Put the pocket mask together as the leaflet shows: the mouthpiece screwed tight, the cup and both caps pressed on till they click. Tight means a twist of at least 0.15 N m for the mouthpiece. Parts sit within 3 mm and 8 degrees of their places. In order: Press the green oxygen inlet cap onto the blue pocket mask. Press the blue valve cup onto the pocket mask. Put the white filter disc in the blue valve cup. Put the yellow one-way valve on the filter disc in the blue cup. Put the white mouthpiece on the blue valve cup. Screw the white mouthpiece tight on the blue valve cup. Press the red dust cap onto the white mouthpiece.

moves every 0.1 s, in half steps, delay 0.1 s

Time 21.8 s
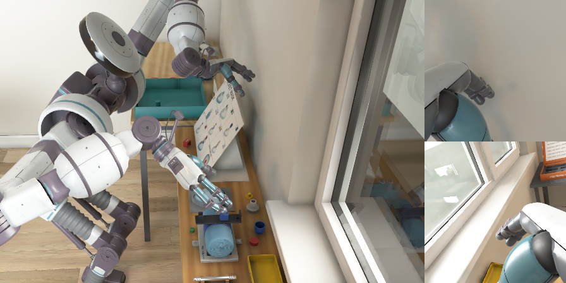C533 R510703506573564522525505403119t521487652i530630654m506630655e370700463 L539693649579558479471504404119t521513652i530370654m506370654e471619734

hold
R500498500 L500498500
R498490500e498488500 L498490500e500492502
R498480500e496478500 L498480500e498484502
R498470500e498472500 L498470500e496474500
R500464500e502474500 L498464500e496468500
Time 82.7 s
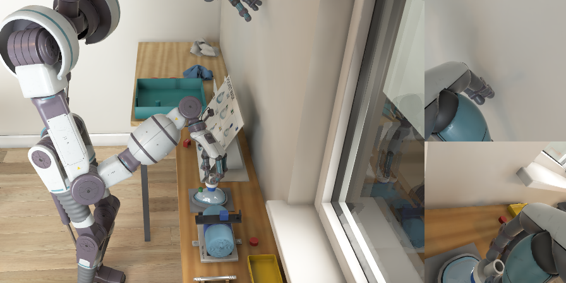C533 R508753586495599490565495424024t521536653i534581654m509581654e400754568 L539623649579557479471505404119t521513652i530370654m506370654e462556735

Rt500488501i500511501m500510501
Rt500491501m500507501
Ri500503500
hold
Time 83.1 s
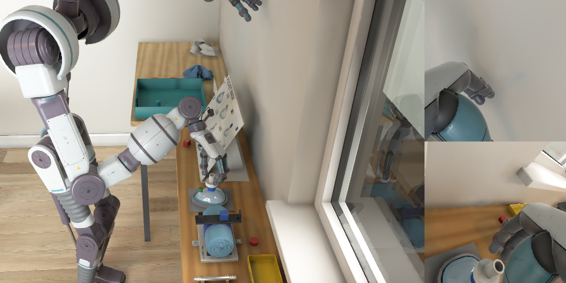C533 R508753585495599490565495424053t521522653i534596655m509595655e400754568 L539623649579557479471505404119t521513652i530370654m506370654e462556735

R500500500500496500500
R498500500500484498500
R498500498502466498500e476498450
R498500496504438500500
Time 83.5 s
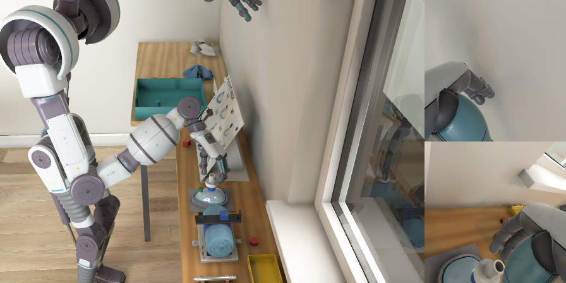C533 R508753586496599489568495427056t521520654i534596654m509596655e399754567 L539623649579557479471505404119t521513652i530370654m506370654e462556735

R498500494504416500500
R496500494504406498500e452470369
R496500494506404500500
R498500494508404499500
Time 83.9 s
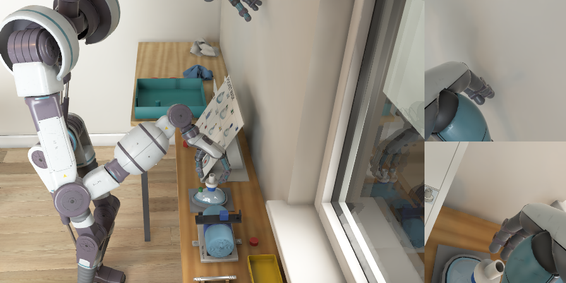C533 R508754585502599489596495473056t521520654i534596654m509596655e392750546 L538623649579557479471505404119t521513652i530370654m506370654e462556735

R500498496508404501500
R502498496508404501500
R504498496508406503500
R502502494508406505500e540430421
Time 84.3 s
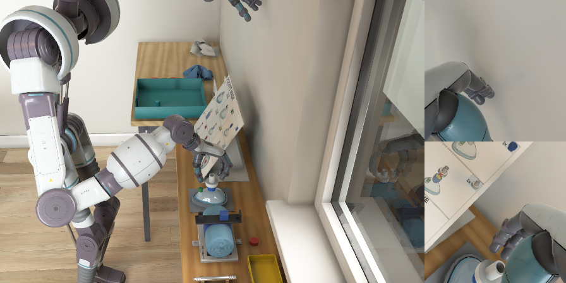C533 R508753585506600494591497542056t521520654i534596654m509596655e390737519 L538623649579557479471505404119t521513652i530370654m506370654e462556735

R504504496506404506500
R504506498506404506500e568454473
R506506498504406506500
R504508500504406506500
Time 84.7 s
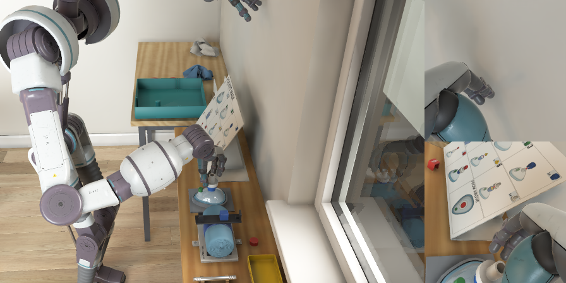C533 R508754585505600501543498590056t521520654i534596654m509596655e401724507 L538623649579557479471505404119t521513652i530370654m506370654e462556735

R504508500502404506500
R502508502500404506500
R502508500498404504500
R502508502498404504500e599462537
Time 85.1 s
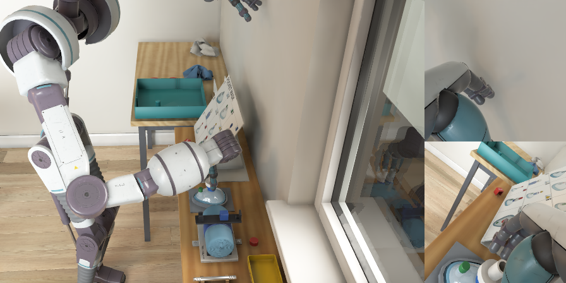C533 R508756585501600504476496597056t521520654i534596654m509596655e420718510 L539623649579557479471505404119t521513652i530370654m506370654e462556735

R502508502498408502500t500504500i500498500m500497500e600434519
R502506500498424502500t500507500i500495500m500494500e583432510
R504502496496444502500i500491500m500491500
R500502498498470502500t500505500i500490500m500494500
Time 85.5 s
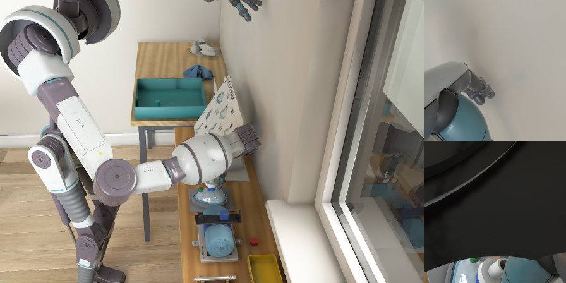C533 R508757585498600503423497563050t521523654i534594655m509593655e438707514 L539623649579557479471505404119t521513652i530370654m506370654e462555735

Rt500499500i500495500m500494500
R500500500498498500500t500501500i500501500m500499500
R500502500498504500500t500506499i499500500m500498499
R500504500500520500500t501511498i499497499m500497498
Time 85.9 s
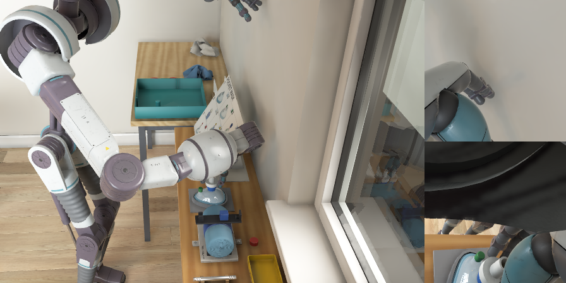C533 R508758585497600502415497552041t521524654i534586655m509586655e442706516 L539623649579557479471505404119t521513652i530370654m506370654e462556735

R498504500500542500500t501512498i500495499m500495498
R498504500500570500500i500496499
R498504498500592500500t501512498i500495500m500493499e420522450
R498504498502602500500
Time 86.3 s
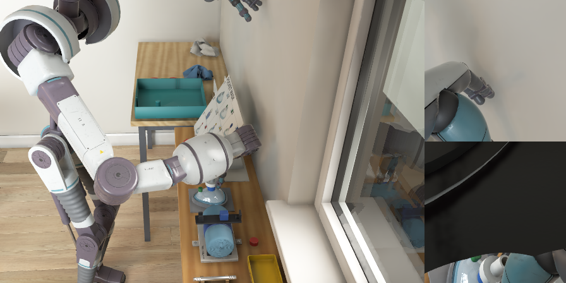C533 R509758585498600502434497575038t521528653i534585654m509586654e436708513 L539623649579557479471505404119t521513652i530370654m506370654e462556735

R498502500502602498500i499496499m500494499
R498502500502602498500t502512498
R498502500502602498500
R498502500504598496500
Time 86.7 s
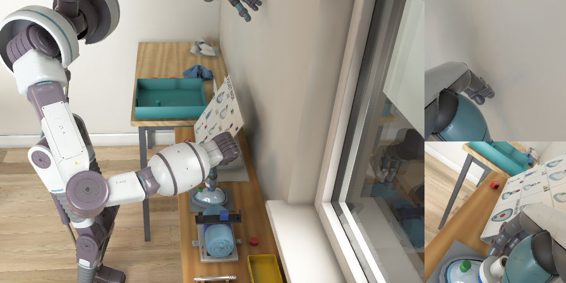C533 R509758585499600502501498600037t520527653i533584654m509585654e417712502 L538623649579557479471505404119t521513652i530370654m506370654e462556735

R498502500502592496500
R496502500502590498500
R498502502502590498500
R498502502500590496500
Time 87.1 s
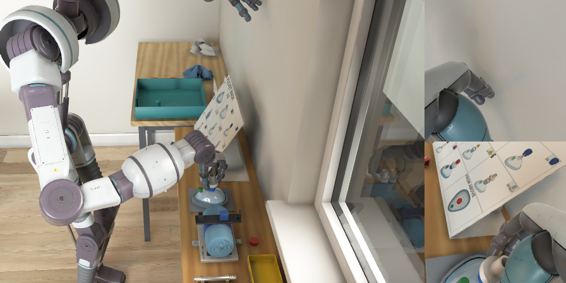C533 R509759585501600502565498576037t520528653i533585654m509585654e401716499 L538623649579557479471505404119t521513652i530370654m506370654e462556735

R498504502498594498500
R498502502498598498500
R498502502498602498500
R500502502498604498500
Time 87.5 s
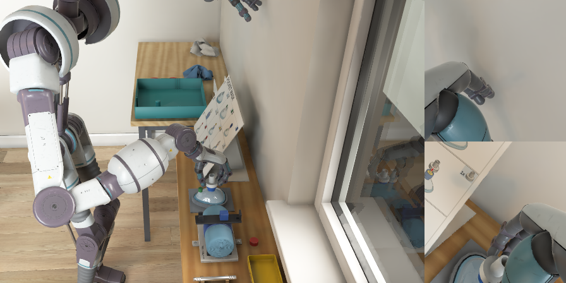C533 R509759584502600502598497519037t521528653i533585654m509585655e392730510 L538623649579557479471505404119t521513652i530370654m506370654e462556735

R500502500496604500500
R500502500496594500500
R500502502494578500500
R500502502494556500500t501506499i500497500m500497499
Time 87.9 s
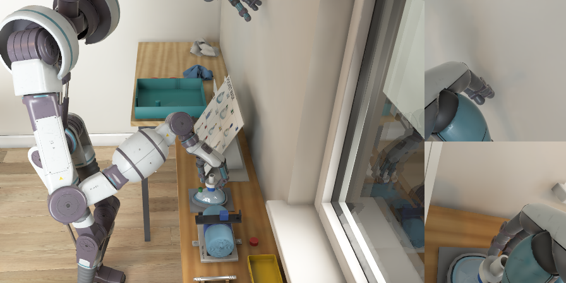C533 R509759584503600501586498449037t521528653i533585654m509585655e394746536 L538623649579557479471505404119t521513652i530370654m506370654e462556735

R500500500496530500500t500501500i500499500m500499500
R500500500496512502500t500499500i500501500m500501500
hold
R500500500t500499500i500501500m500501500
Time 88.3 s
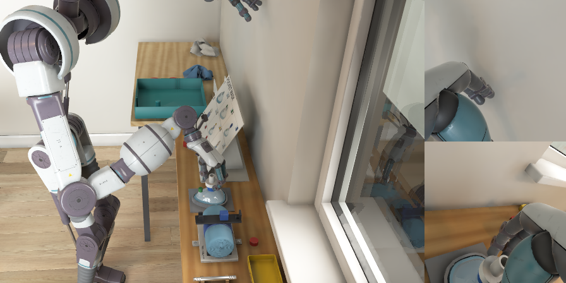C533 R509759584503600498570497428039t521527653i534586654m509586655e398750548 L539623649579557479471505404119t521513652i530370654m506370654e462556735

R500500500500500500500i500501500m500501500
Rt500495500i500505500m500504500
Rt500492500i500509500m500509500
Rt500494500
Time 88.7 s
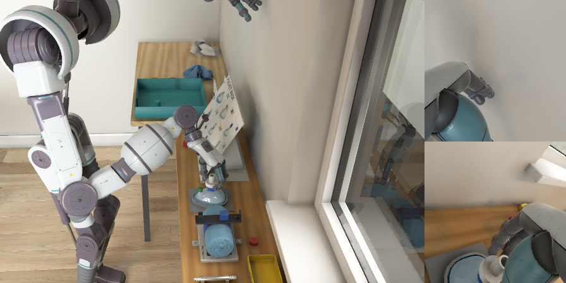C533 R509759584502600498569497428046t521523653i534590654m509590655e398750548 L539623649579557479471505404119t521513652i530370654m506370654e462556735

Rt500498500
hold
R500500500500490500500
R500500500500466500500e484486447
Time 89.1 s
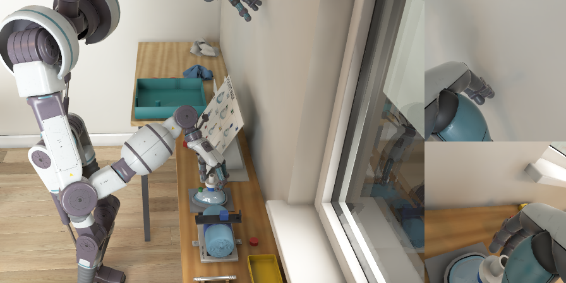C533 R509759584502600498570497428056t521520653i534596654m509596655e398750548 L539623649579557479471505404119t521513652i530370654m506370654e462556735

R498500498500438500500
R498500496500414500500
R498500498502398500500e468434364
R498500498504392500500
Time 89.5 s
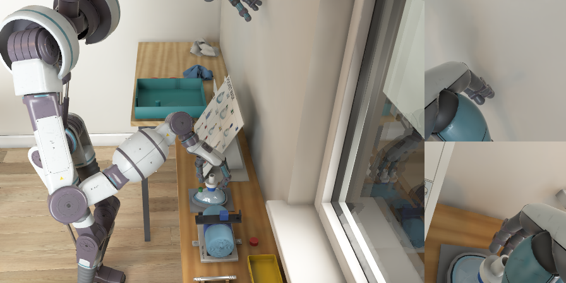C533 R509759585503600497595497470056t521520653i534596654m509596655e394744532 L539623649579557479471505404119t521513652i530370654m506370654e462556735

R498498498506394500500
R500500500506398502500
R502500498506402502500
R502498498506406502500
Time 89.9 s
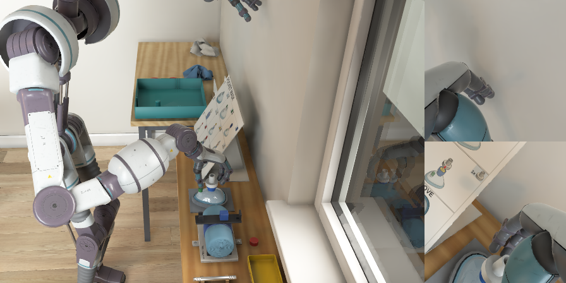C533 R508759585503600499589498545056t521520653i534596654m509596655e394726506 L538623649579557479471505404119t521513652i530370654m506370654e462556735

R502498498506412502500
R502498498504414502500e557460484
R502498498504412502500
R502500500502408502500
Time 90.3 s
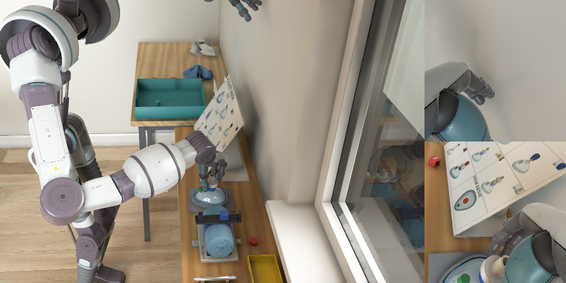C533 R508759584502600502544497590056t521520653i534596654m509596655e404713497 L538623649579557479471505404119t521513652i530370654m506370654e462555735

R504498500502400502500
R502498502500394504500
R502498502500392504500
R502498502498392504500
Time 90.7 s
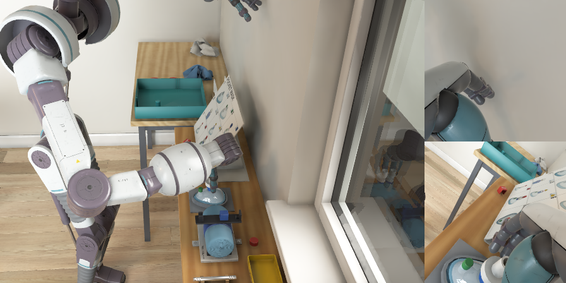C533 R508759584501600504473497596056t521520653i534596654m509596655e421709502 L538623649579557479471505404119t521513652i530370654m506370654e462556735

R502498502498392502500
R500498502498396502500t500504500i500498500m500497500e595466557
R500498500496414502500t500508500i500494500m500493500e575462543
R502498500496438502500t500510500i500491500m500491500
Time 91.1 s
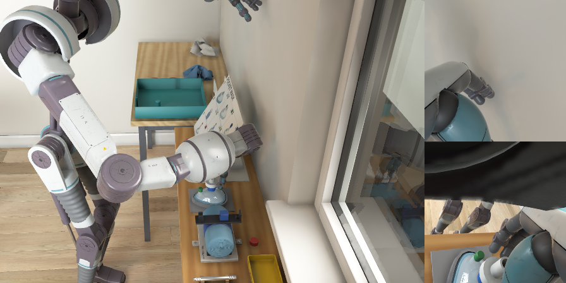C533 R508759585498600503414497551053t521522653i534595654m509595655e440704513 L539623649579557479471505404119t521513652i530370654m506370654e462556735

R500498500496468502500t500505500i500494500m500494500
Rt500497500i500495500m500494500
Rt500501499i499500500m500499499
R500502500500506500500t501507499i499499500m500498499
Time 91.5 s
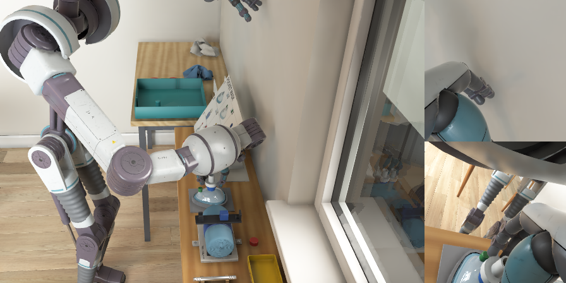C533 R508758584497600501406497533041t521525654i534587654m509587655e447701517 L539623649579557479471505404119t521513652i530370654m506370654e462556735

R500502502500522500500t501513498i499497500m500497499
R500504500500544500500t501513498i500496499m500495498
R498504500500574500500t501512498i500495499m500493498
R498504498500594500500e426522445
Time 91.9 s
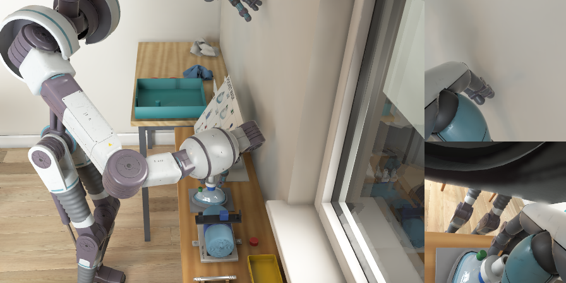C533 R509759585497600501416497553038t522529653i533586654m509587654e444702516 L539623649579557479471505404119t521513652i530370654m506370654e462556735

R498504498502602500500
R498502500502604500500
R498502500502606498500
R498502500502604498500
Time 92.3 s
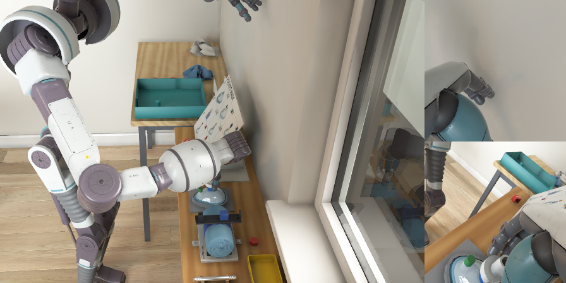C533 R508759585498600502474498597037t522528653i534586654m509586654e428707505 L539623649579557479471505404119t521513652i530370654m506370654e462556735

R498502500504598496500
R498502500504592496500
R498502500502588496500
R498502502502584498500
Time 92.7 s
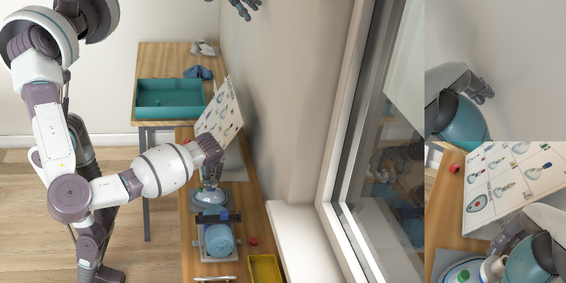C533 R508759584500600503543498590037t521528653i534586654m509586654e409710496 L538623649579557479471505404119t521513652i530370654m506370654e462556735

R500502502502584498500
R500502502500586498500
R498502502498588498500
R498502500498594498500
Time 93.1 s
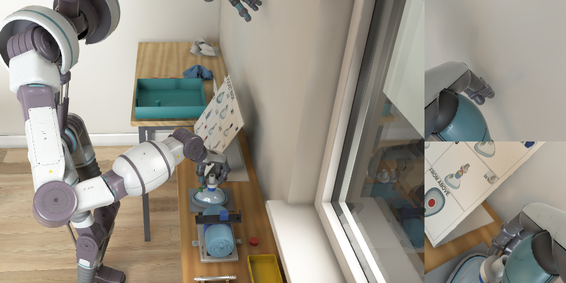C533 R509759585502600502587497549037t521528653i534586654m509586654e398716497 L539623649579557479471505404119t521513652i530370654m506370654e462556735

R500502500498600498500
R500502500496604498500
R500502500496602498500
R500502500496586498500e524562611
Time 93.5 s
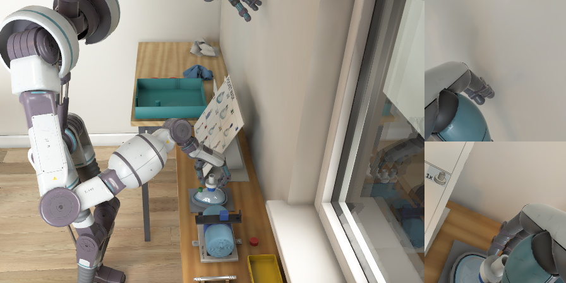C533 R509759584503600501598497479037t522529653i534586654m509586654e394734515 L538623649579557479471505404119t521513652i530370654m506370654e462556735

R500502500496566500500t500509498i499497499m500496499
R500500500494540502500t500503500i500499500m500499500
R500500500496520502500t500499500i500501500m500501500
hold
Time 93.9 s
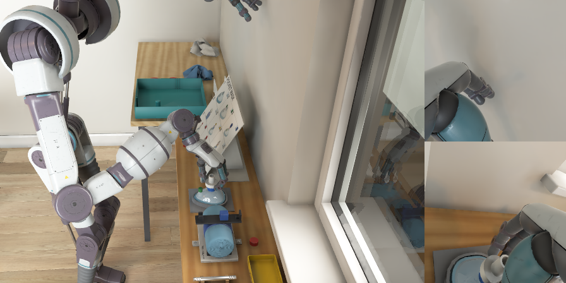C533 R509759584503600499581497442039t522528653i534586654m509587655e398744533 L539623649579557479471505404119t521513652i530370654m506370654e462556735

Ri500501500m500501500
Rt500499500i500501500m500501500
R500500500t500497500i500503500m500503500
Rt500493500i500508500m500506500
